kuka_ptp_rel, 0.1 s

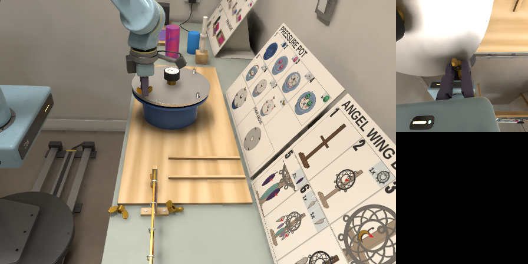R joints -14 25 -22 112 -1 53 139, 514 -24 137, 0 0 -100, 21 -98 0, 14. Torso joints 447. Base. Camera 565 -737 549, 11 79 -60, 99 -8 8

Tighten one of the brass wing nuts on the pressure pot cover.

PTP_REL {A1 -1.22, A2 0.16, A3 -1.34, A4 0.06, A5 0.14, A6 0.08, A7 3.47}
GRIP(0.0)
